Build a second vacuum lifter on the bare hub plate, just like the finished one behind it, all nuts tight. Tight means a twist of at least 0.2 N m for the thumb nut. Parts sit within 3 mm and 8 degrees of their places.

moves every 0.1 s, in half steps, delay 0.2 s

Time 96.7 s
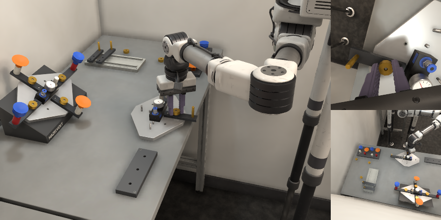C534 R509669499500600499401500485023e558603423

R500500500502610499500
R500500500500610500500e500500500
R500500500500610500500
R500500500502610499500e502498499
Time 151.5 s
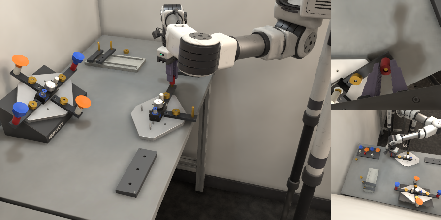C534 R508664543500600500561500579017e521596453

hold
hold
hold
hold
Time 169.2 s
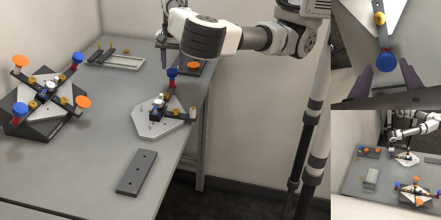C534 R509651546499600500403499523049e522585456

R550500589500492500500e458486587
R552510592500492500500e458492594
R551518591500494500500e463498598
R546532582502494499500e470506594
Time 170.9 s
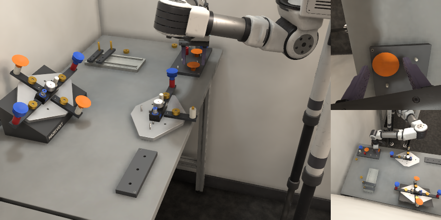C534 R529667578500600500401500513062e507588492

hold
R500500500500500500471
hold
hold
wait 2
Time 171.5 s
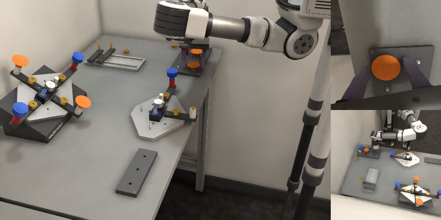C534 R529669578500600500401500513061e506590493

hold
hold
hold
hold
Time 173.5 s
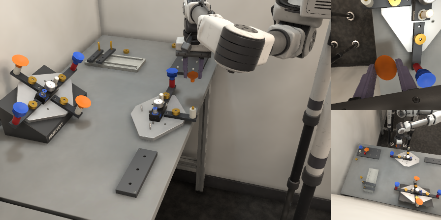C534 R524651520500600500401500513036e550586429

R498510429e575518465
R500514449e552516478
R501510474e526508489
R499504491
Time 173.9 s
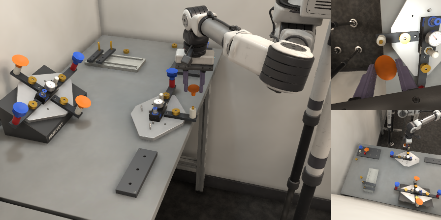C534 R523652502500600500401500513036e567590421

hold
hold
R498506485500500500490
R496512470500500500490
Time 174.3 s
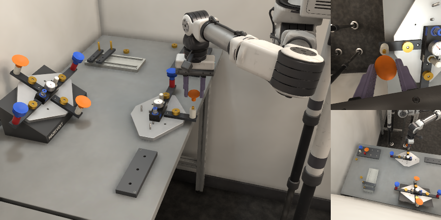C534 R523653500500600500401500513036e568591420

R496514477500500500490
R498514492500500500490
R500516500500500500490
R500514500500500500490
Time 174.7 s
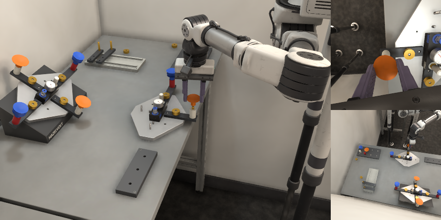C534 R522655495500600500401500513039e572593419

R500510500500500500490
R500506500500500500490
R500500500500500500490
R500498500500500500490
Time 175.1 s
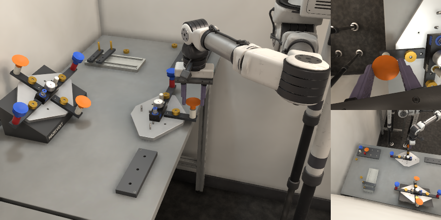C534 R522658495500600500401500513045e572594419

R500500500500500500490
R500500500
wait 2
R500506500
R500512500
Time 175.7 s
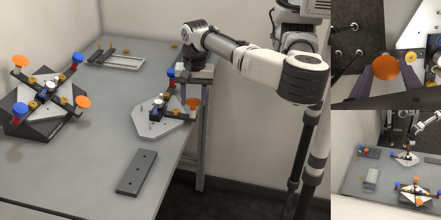C534 R522658495500600500401500513047e572594419

R500516500
R500524500
R500524500e497504502
R500522500
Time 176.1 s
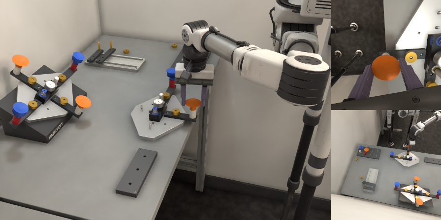C534 R522659495500600500401500513047e572595419

R500508500
R500496500
R500492500
hold
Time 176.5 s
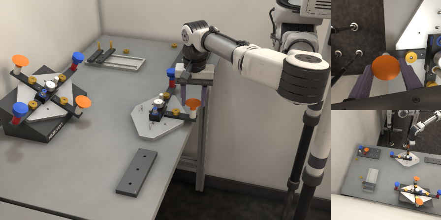C534 R522659495500600500401500513047e572594419

hold
R500492500500500500512
hold
hold
hold
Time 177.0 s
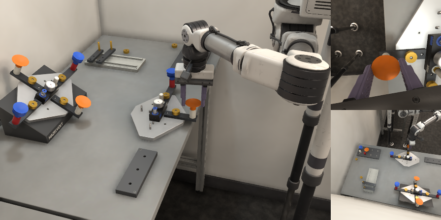C534 R522659495500600500401500513047e572594419

hold
hold
hold
R500474500
R500450500
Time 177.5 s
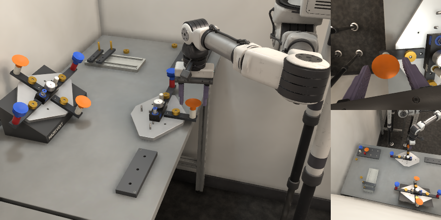C534 R522658495500600500401500513059e572594419

R500460500
hold
hold
hold
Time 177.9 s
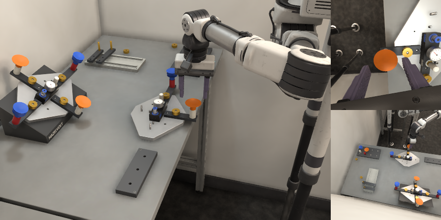C534 R522651495500600500401500513059e573591419

B501500500
B509497500
B524493500
B537490500
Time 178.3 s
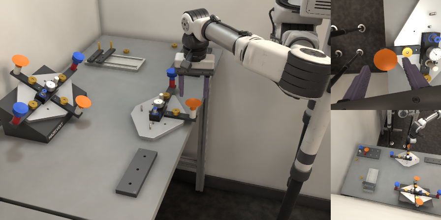C534 R522651495500600500401500513059e572591419

B542489500
B536490500
B521494500
hold
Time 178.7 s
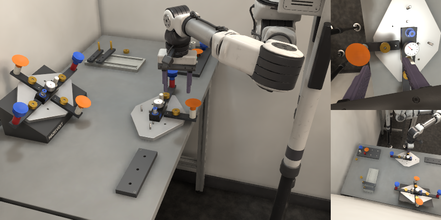C534 R508651504500600500401500513059e561591427

hold
hold
hold
hold
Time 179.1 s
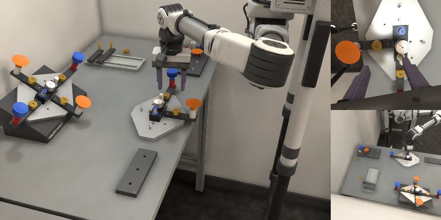C534 R506651506500600500401500513059e556591430

hold
hold
R489490513500500500471
R477480528
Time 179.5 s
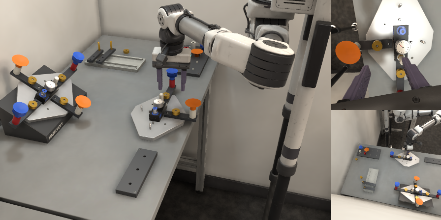C534 R506651506500600500401500513059e556591430

R462480546500502500500
R450486562500504500500
R441492574500504500500e398482551
R434494581500504500500e397480561
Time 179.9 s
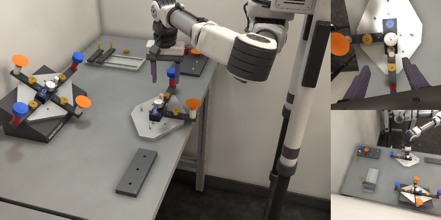C534 R499647515500600500401500515048e542588435

R433496583501504502500e402486567
R433500583501504502500e409496570
R433500583e415500573
R433500583501504502500e424500575
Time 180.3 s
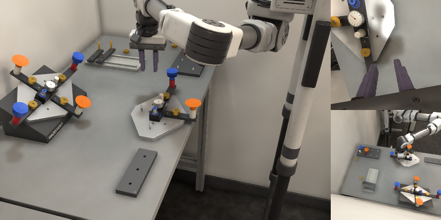C534 R486646531500600500402500517030e525585446

R433500583501504502500e430502578
R432500582500504500500e435506582
R432500582500504500500e440508584
R432500582501504502500e447508587
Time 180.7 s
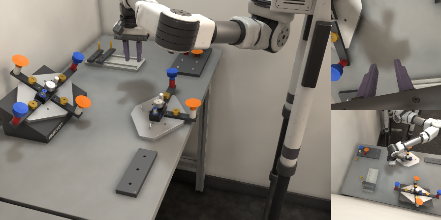C534 R472646549500600500402500520030e508585462

R433500583501504502500e454508587
R432502582501504502500e459510592
R430500583501504502500e465510595
R430500583501504502500e470514599
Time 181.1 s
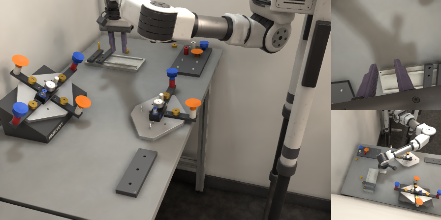C534 R456646570501600500403501523030e494587487

R432502582501504502500e474516606
R432508582501504502500e482516608
R434518581
R436530577501504502500
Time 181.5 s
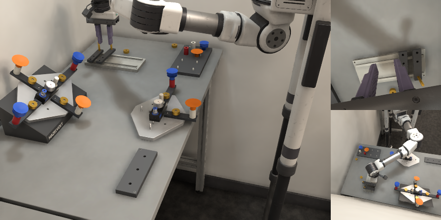C534 R442647588501600500404501526030e489590510

R446548562501504502500
R457562546
R474562527499502503500
R487552510
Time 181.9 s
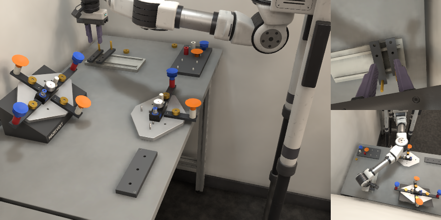C534 R432654601501600500404501528030e489596528

R494530501501502502500
hold
hold
hold
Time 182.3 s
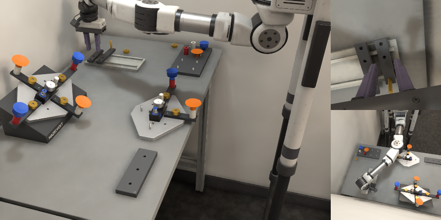C534 R430663604500600500405500530030e489603535

R502518499e500500496
R503536498
R502538496
R500528500
R500514500
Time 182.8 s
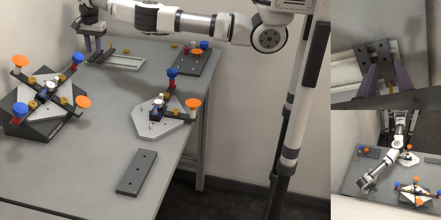C534 R430668604500600500405500530030e489605534

R500504500
hold
R500500500500500500470
hold
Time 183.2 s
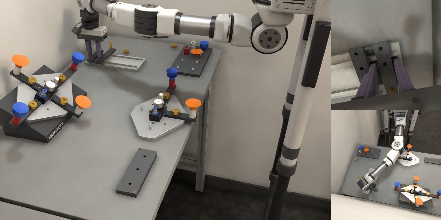C534 R430671604500600500405500530030e489606534

R500500500
hold
hold
hold
hold
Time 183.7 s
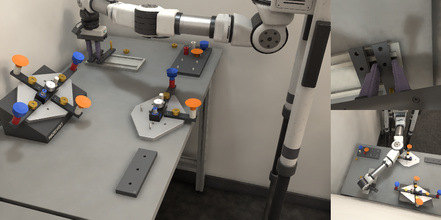C534 R430671604500600500405500530023e489606534

hold
R502480496
R506460490500496500500
R515448470500484500500
R525450453500472500500
R532460437500466500500e496464410
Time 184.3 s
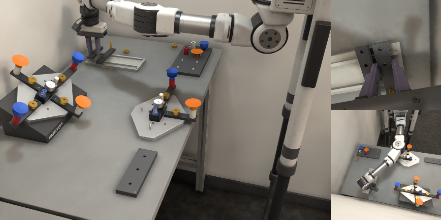C534 R432664601500600500403500525023e488602529

R539472428499464498500e503466403
R543482424501464497500e507474401
R543490424501464497500e511480405
R542494422499462498500e518482408
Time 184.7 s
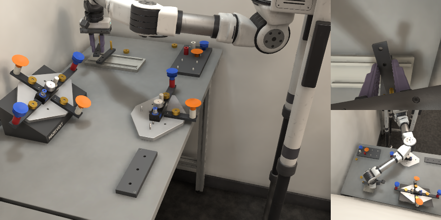C534 R438658588499600500400499502023e488596514

R544498421499462498500e521484413
R544498421501464497500e527484412
R544496421501464497500e530484417
R542496422499462498500e535482421
